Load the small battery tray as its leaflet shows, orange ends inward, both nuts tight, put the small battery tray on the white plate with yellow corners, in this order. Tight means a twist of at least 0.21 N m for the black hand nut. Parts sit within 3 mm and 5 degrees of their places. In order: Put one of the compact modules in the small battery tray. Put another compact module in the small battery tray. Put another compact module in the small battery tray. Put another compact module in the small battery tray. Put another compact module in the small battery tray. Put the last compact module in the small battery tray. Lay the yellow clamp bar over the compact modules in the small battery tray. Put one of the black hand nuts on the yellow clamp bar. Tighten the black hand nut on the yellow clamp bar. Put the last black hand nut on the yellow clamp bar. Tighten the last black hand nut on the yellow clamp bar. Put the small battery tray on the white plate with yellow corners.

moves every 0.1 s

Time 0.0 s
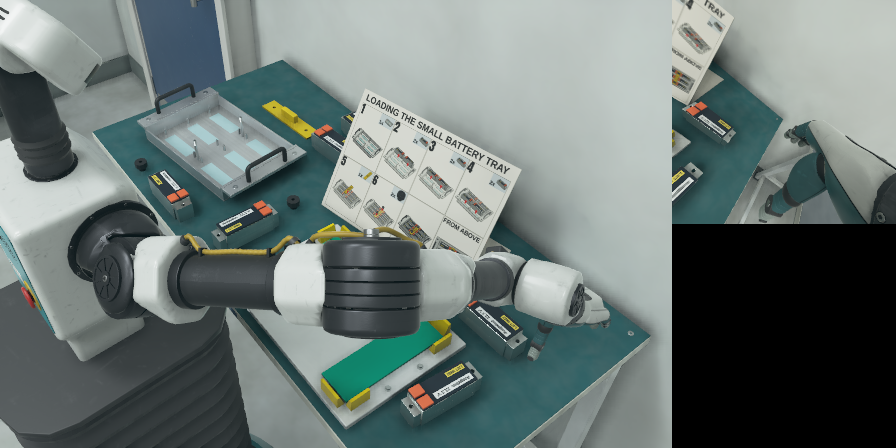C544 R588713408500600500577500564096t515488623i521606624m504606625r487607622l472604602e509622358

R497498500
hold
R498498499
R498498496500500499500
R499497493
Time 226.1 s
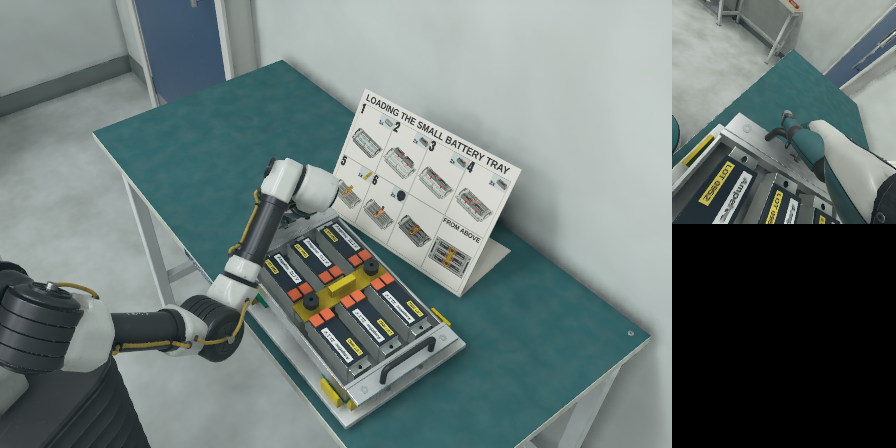C544 R473750498499600496441503581000t554600578i522555581m505560594r488553581l469564589e444730425

R501497501m500498497r500499498
R499498502m500498497r500499498
R498498503i500499497m500498497
R499491503m500498497r500499498
R499490502m500498497
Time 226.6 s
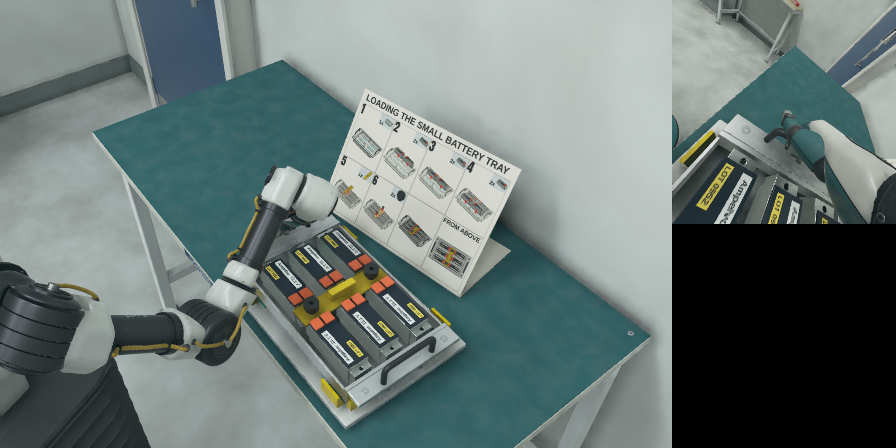C544 R473756499499600496441503581000t554600578i522554580m505556589r488553580l469563589e442732424

R499489502i500499497m500498497r500499498
R497493502m500498497r500499498
R497492503m500498497
R497491503i500499497m500499497r500499498
R498489502m500499497r500499498
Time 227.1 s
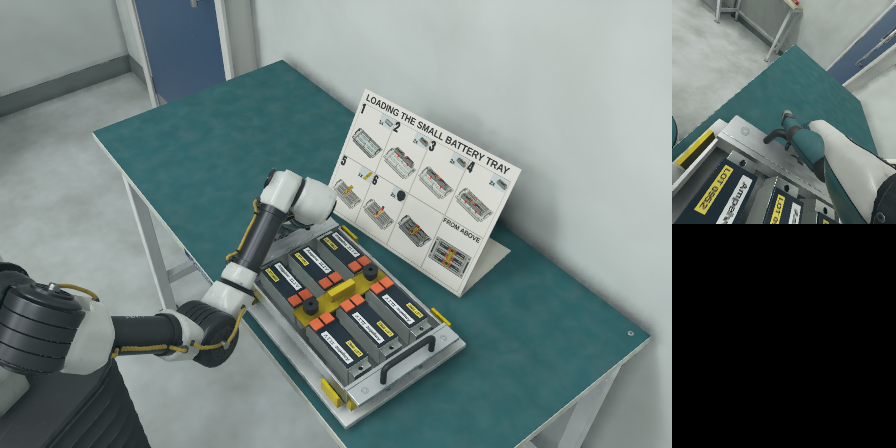C544 R472758499499600496442503581000t554600578i522553579m505553584r488552579l469563588e441733424

Ri500499497m500499497r500499498
Rm500499497r500499498
Rm500499497
Ri500499497m500499497r500499498
Rm500499497l500498498
Rm500499497
R499486502m500499497r500499498
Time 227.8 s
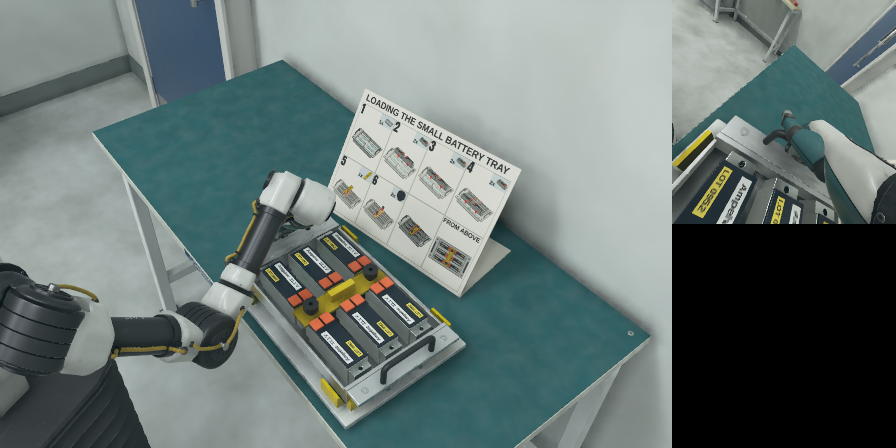C544 R472758500499600498442502582000t554600578i522551578m505551577r488551578l469561588e441733424

R499486502504500499500i500499497m500499497
Rl500498498
Rm500499497r500499498
Ri500499497
Rm500500497r500499498l501498497
Rm500500497
R498491500i500499497r500499498
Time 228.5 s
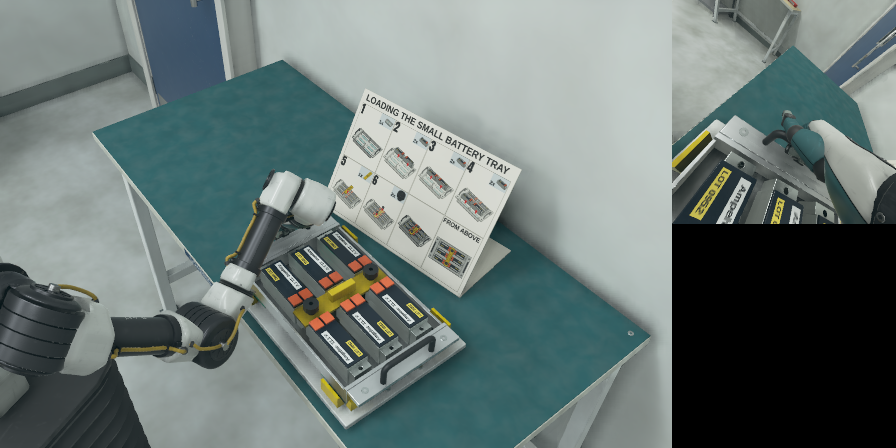C544 R472758500499600499442501581000t554600578i522550576m505550573r488549577l470560588e441733424

R498493499m500500497l500498498
R498490499r500499498
R499485500r500499498
R499482500i500499497m500500497
R499480500r500499498
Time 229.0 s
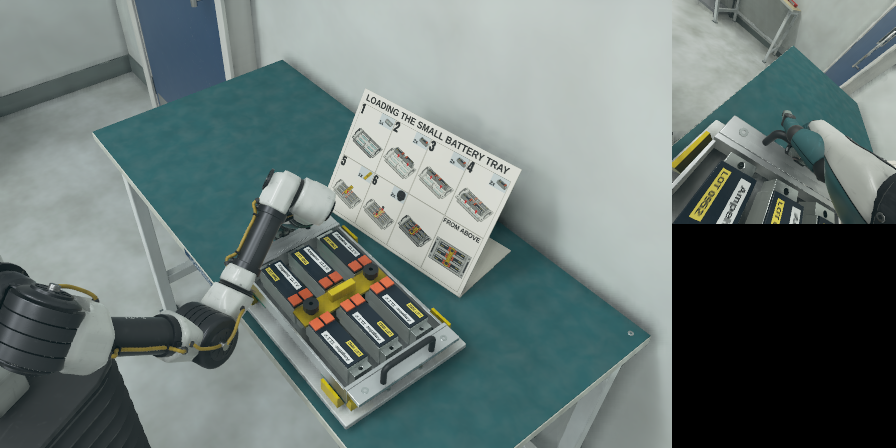C544 R472757500499600499442501581000t554600578i522549575m505550571r488548576l470559587e441733424

R499482500
R499485501m500500497r500499498l500498498
R499487501
Rr500499498
Ri500499497m500500497r500499498
R498487502
R497487504r500499498
R496488506m500500497r500499498
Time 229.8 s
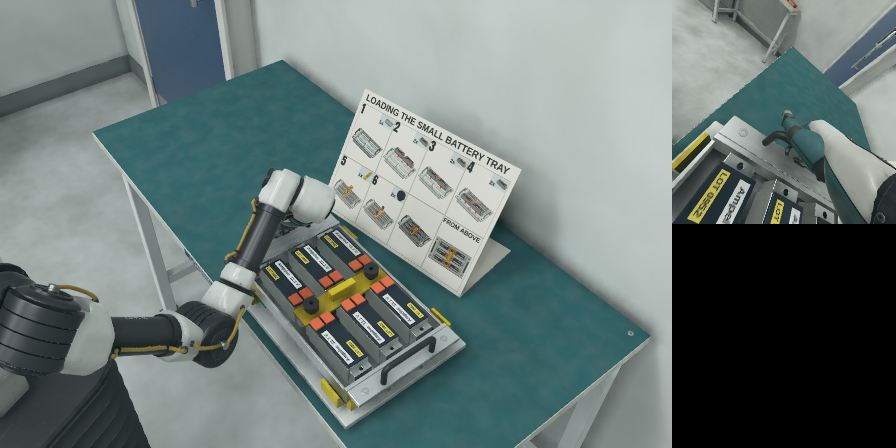C544 R472757500500600499442501582000t554600578i522548574m505549570r488547575l469557587e441733424

R495488507l501499499
R494488506i500499497m500500497r500499498
R494487506l500499499
R494488505m500500497r500499498
R494488504r500499498l500499499
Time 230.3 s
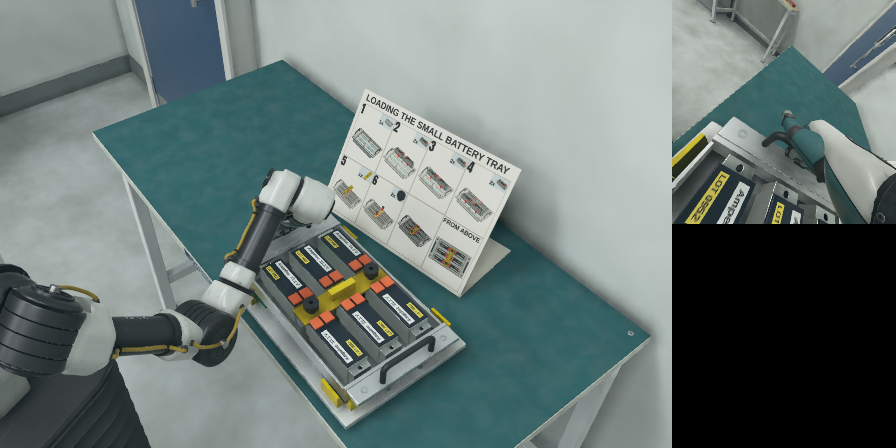C544 R472758502499600499443500582000t554600578i522546573m505548569r488546574l470556586e440733425

R495489504i501500497m500500497
R495489503r500499498l501499499
R496491502i500500497
R496492500i500500497m500500497r500500497l500499499
R497494498
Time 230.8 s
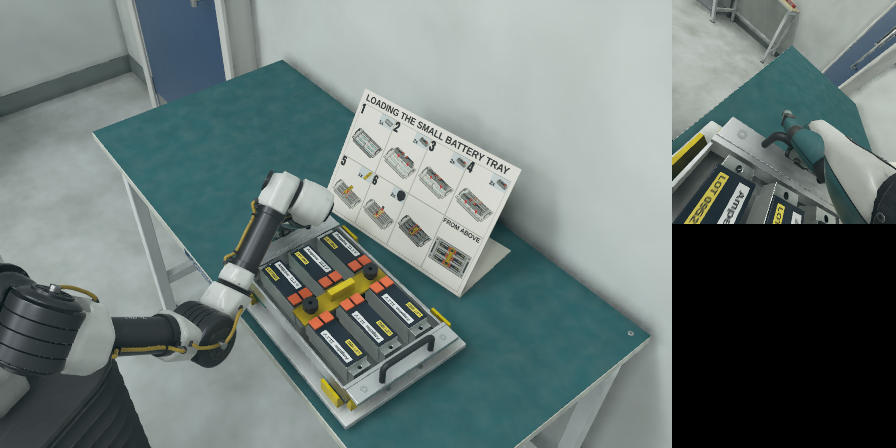C544 R471759502499600500442499582000t554600578i522545572m505547568r488545572l471555586e440733425

R498496497i500500497r500499498l500499499
R498497496m500500497r500500498l500499499
R498497497500500499500
R498497497i500500497r500500498l500499499
Rm500500497r500500498
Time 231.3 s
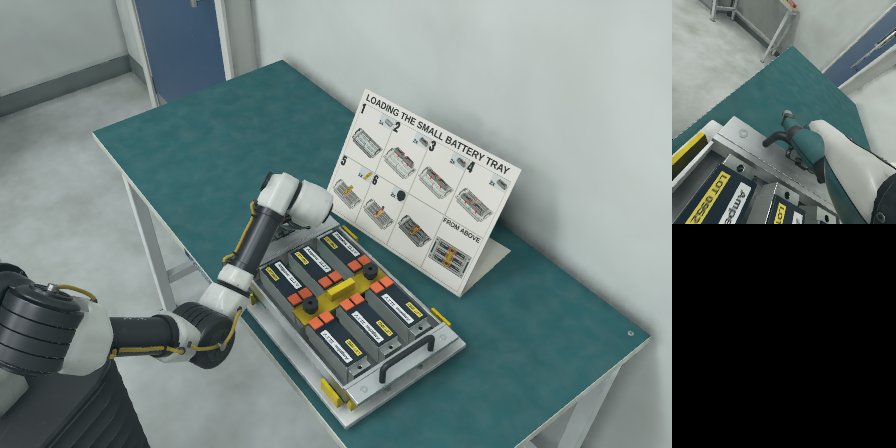C544 R471760502500600501442500582000t554600578i522546569m505547566r488545570l470554585e440734424

Rl500499499
R498504497m500500498
R498506497500500500500t502499500i500502509m500501511r500501504l500503502
R498507497t507497501i500516528m500515535r500512525l499509505
R499507498i501530534m500532542r499529534l498513505
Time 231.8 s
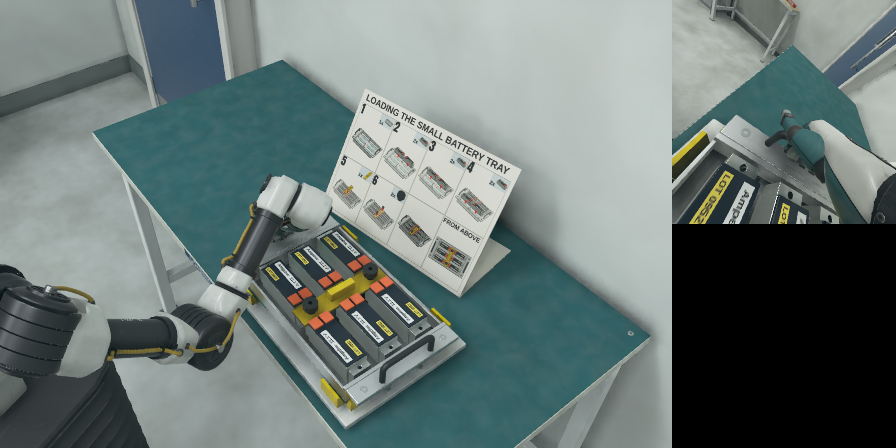C544 R471761502500600501442499582000t558599578i522553589m505552590r488550587l470559588e440734424

Rt506497502m500531529r499527525l498510504
R499504499t504498502m500519511r499517510l499507502
R497505500t504497502i500509502m500509504r499510503
R495504502t504497502i500506501m500511504
R494503504m500512504r500504501
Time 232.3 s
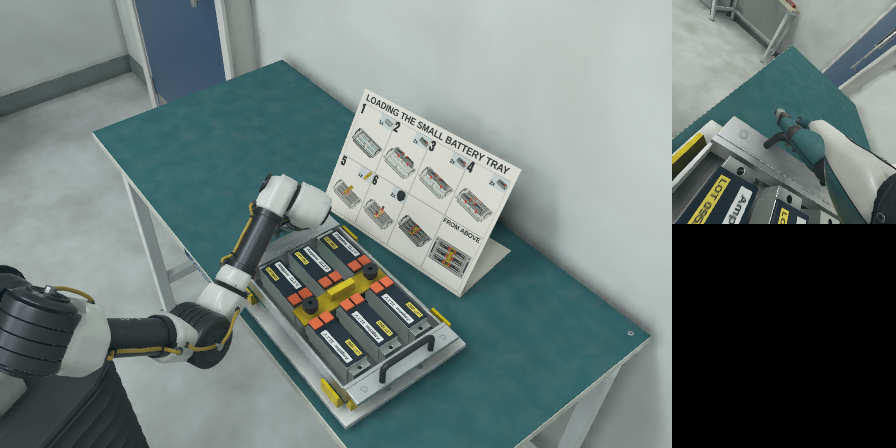C544 R470761503500600501442499582000t566595580i523580605m505582610r487578605l468569591e439734425

R493501505m500505502
R493497506m500500501
R493487505
R495475503t499501499
R497463501t498501499m500499500
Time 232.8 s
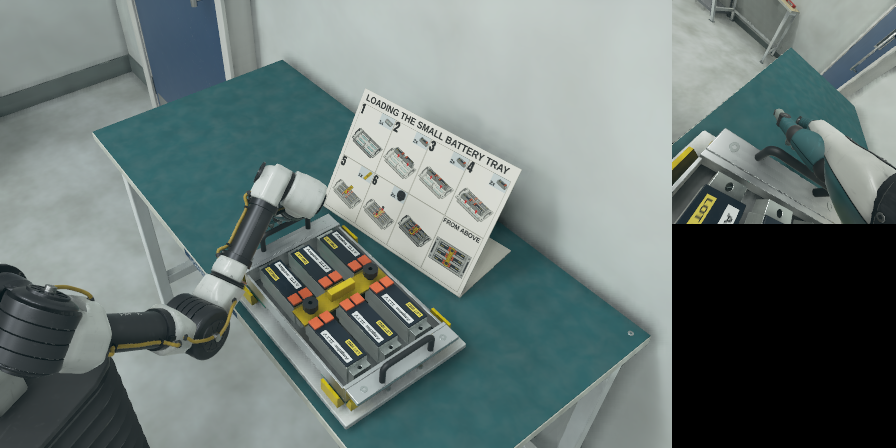C544 R468755506500600501442500582000t566595580i523580605m505585611r487579606l468569591e438732428

R498455500t498501499
R499453500
R499456500
R498463500
R498471499
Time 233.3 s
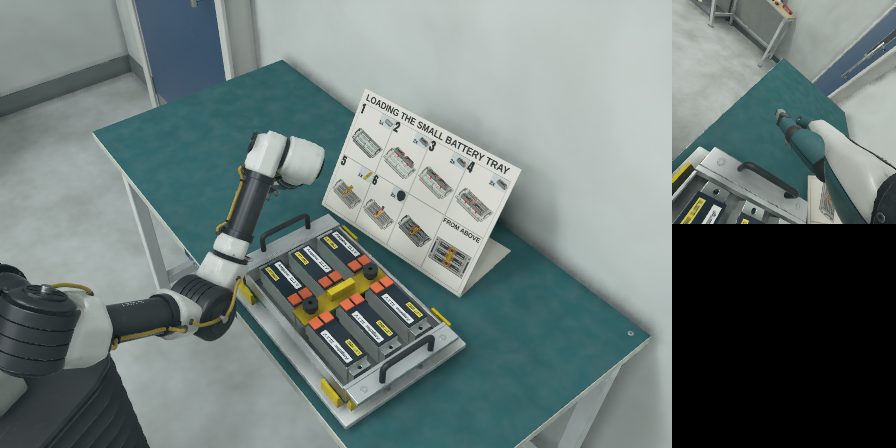C544 R468735506500600501442500582000t564595580i523580605m505584611r487579606l468569591e441725433

R499480499
R499487499
hold
hold
R499498500
hold
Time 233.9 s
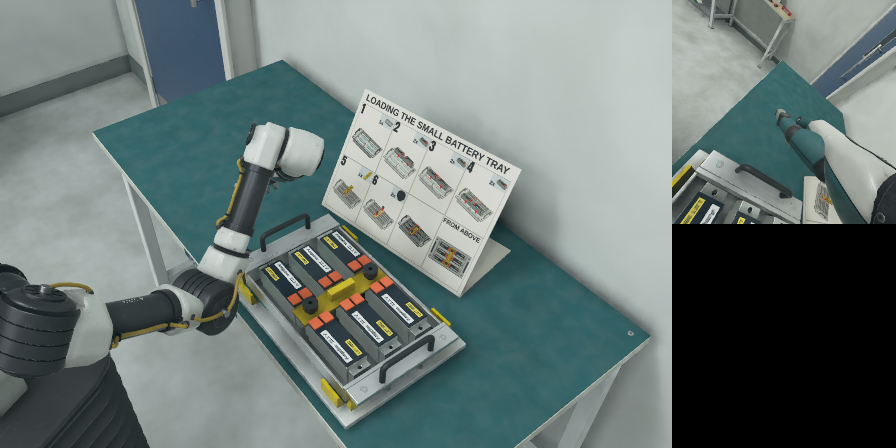C544 R468731506500600500442500582000t564595580i523580605m505584611r487579606l468569591e442723435

hold
hold
R498498499
R498500498
hold
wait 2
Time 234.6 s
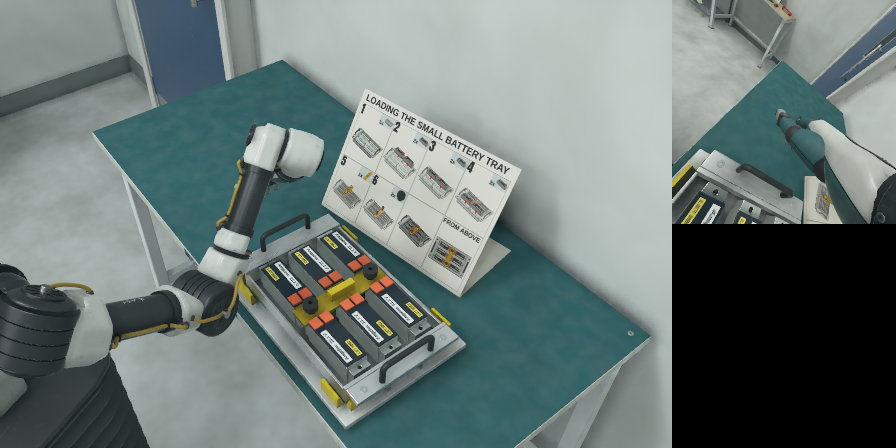C544 R468731505500600501442500582000t564595580i523580605m505584611r487579606l468569591e442724434

hold
hold
hold
hold
hold
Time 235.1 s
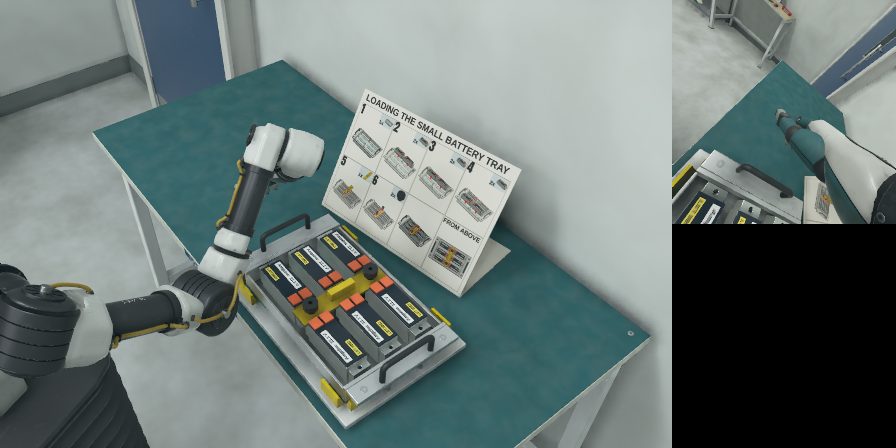C544 R468731505500600501442500582000t564595580i523580605m505584611r487579606l468569591e442724434

hold
hold
hold
hold
hold
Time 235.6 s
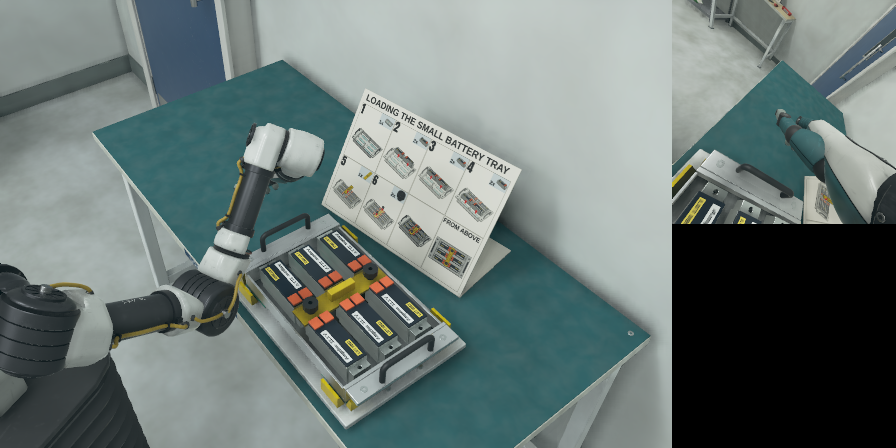C544 R468731505500600501442500582000t564595580i523580605m505584611r487579606l468569591e442724434

done
